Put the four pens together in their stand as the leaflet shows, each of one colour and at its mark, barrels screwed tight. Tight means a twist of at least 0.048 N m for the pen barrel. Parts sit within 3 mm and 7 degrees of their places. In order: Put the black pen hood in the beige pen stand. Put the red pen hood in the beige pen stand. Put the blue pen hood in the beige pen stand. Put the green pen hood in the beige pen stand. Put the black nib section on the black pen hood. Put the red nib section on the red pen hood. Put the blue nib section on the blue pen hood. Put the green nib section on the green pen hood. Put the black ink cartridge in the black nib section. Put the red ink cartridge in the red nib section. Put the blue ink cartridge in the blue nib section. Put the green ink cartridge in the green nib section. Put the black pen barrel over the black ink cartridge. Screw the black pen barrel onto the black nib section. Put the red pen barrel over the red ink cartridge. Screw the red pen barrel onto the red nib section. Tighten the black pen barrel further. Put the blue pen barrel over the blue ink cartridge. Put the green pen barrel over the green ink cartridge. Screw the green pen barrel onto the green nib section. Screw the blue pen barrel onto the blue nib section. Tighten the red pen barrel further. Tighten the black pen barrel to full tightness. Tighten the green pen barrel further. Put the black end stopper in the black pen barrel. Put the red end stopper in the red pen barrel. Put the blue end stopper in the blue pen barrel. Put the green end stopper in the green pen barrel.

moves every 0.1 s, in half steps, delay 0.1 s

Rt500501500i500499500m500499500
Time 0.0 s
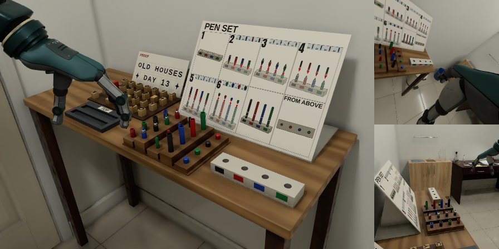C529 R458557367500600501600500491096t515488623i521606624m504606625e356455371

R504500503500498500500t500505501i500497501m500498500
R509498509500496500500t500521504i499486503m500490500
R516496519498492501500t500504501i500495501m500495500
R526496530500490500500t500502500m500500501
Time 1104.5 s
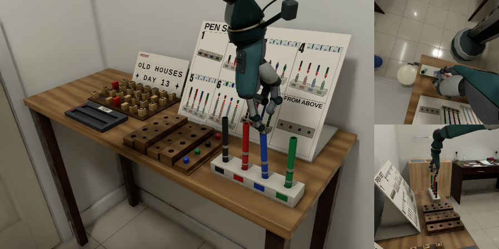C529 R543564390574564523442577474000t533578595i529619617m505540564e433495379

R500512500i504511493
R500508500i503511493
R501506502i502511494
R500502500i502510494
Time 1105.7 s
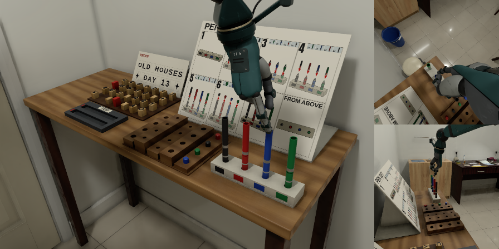C529 R535564395544570556482568429000t533578595i530617618m505540564e429489378

R458506500475398499500i499495502
R460508495475398499500
R462506490475398499500
R463504484475398499500
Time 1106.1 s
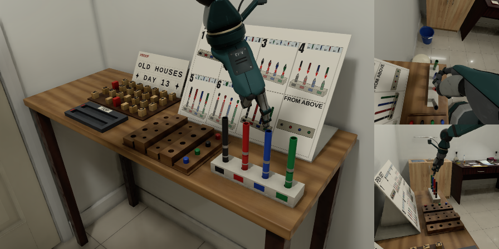C529 R525565394501581559538554425000t533578595i529610621m505540564e425484377

R468502480475398499500
R474500479475398499500
R478500477476398501500
R484500477476396501500
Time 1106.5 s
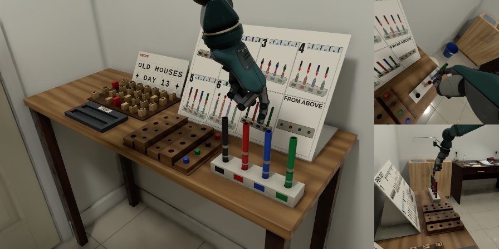C529 R517566388465590526585542469000t533578595i529610621m505540564e424483375

R491498478475396499500
R500498478475396499500
R507496477476396501500
R513496480476394501500
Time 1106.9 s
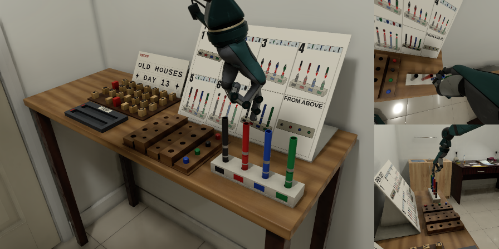C529 R517566381463591480587541528000t533578595i529610621m505540564e426485375

R519496484475394499500
R524494490475392499500
R530494494476392501500
R534494501476392501500
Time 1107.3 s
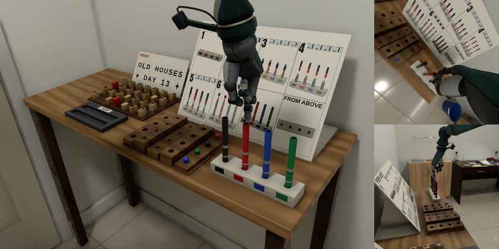C529 R523564378493584447545550574000t533578595i529610621m505540564e429489376

R534494506477392498500
R533494513477390498500
R531496518477390498500
R528498526477390498500
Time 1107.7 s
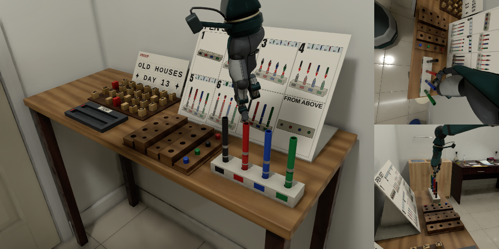C529 R531563381539575446484563576000t533578595i529610621m505540564e432492379

R524498531477390498500
R517500534477390498500
R510502535479394497500
R506502530481412498500
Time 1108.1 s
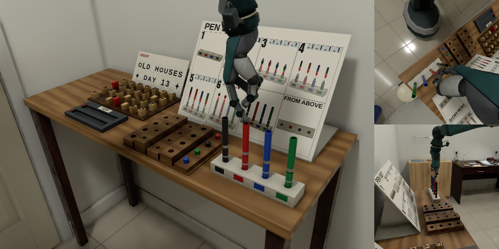C529 R536563389571567479441573533000t533578595i529610621m505540564e431492381

R502500521486436498500
R499500512493464499500
hold
hold
